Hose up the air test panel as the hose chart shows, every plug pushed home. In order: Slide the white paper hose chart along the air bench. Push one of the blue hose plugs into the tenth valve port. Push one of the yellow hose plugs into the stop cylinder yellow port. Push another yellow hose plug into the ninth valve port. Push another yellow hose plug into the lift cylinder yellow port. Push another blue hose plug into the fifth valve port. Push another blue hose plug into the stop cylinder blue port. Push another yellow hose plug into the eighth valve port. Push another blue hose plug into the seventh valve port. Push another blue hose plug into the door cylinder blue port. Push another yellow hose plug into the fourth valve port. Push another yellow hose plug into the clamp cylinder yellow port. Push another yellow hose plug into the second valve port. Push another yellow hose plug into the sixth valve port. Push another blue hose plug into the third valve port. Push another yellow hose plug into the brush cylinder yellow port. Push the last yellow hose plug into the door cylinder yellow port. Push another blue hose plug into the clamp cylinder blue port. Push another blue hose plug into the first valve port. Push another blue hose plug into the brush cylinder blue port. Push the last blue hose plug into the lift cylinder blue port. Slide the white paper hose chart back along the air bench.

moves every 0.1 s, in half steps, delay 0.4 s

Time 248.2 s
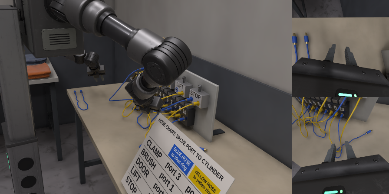C522 R513626520535571562587500451030e514545425 L422648688506579561599487507030e344582649

L451508502500486508500
L473504500
L492502500500498502500
hold
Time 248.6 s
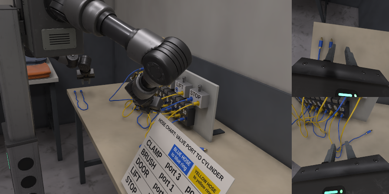C522 R513626520535571562587500451030e514545425 L399655690485580559596497529030e336584642

hold
hold
L500526502
L500554502500502500500
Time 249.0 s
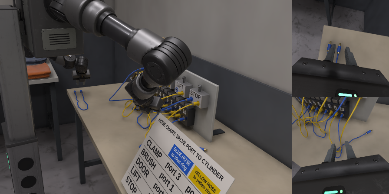C522 R513626520535571562587500451030e514545425 L392656691478579558594500535030e334584640

L500562502
L500554502
L500538500
L500518498
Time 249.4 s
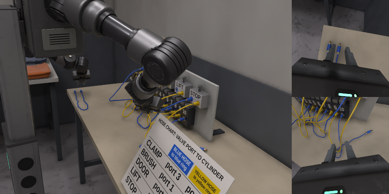C522 R513626520535571562587500451030e514545426 L392658691478579558594500535030e335584641

L500506498
hold
hold
L502500500500500500470
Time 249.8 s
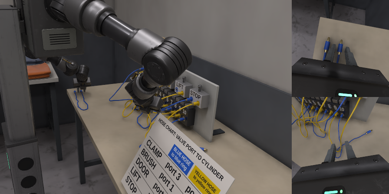C522 R513626520535571562587500451030e514545425 L392670692478579558594500535030e340586641

hold
hold
hold
hold
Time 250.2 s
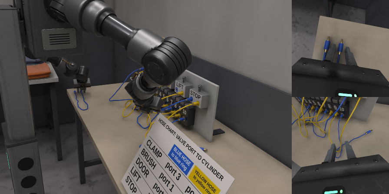C522 R513626520535571562587500451030e514545425 L392671691479579558594500535030e340586641

hold
hold
hold
L508468498500504500500
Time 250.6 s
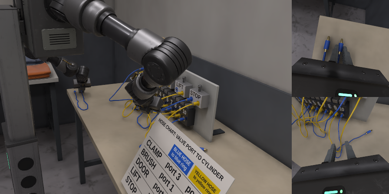C522 R513626520535571562587500451030e514545425 L392671691479579558594500535013e340586641

L519436493500508500500
L535414483500516500500
L555402472500524500500
L571404462500530500500
L583414453500536502500
L591428443500540502500
